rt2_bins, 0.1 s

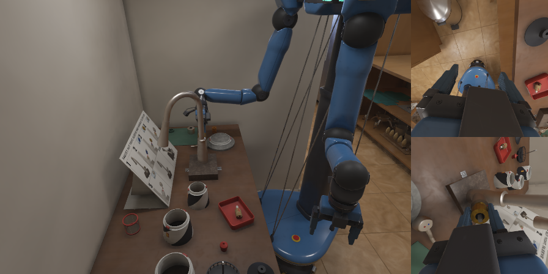R 520 -169 147, 20 68 -71, 33 63 70, 39. L 331 520 146, 0 0 -100, 78 -62 0, 94. Base. Camera 803 867 780, -24 -82 -51, -95 30 -4

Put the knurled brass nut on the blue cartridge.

0 128 129 128 128 128 128 177 128 128 128 128 128 128 0 128 128 128
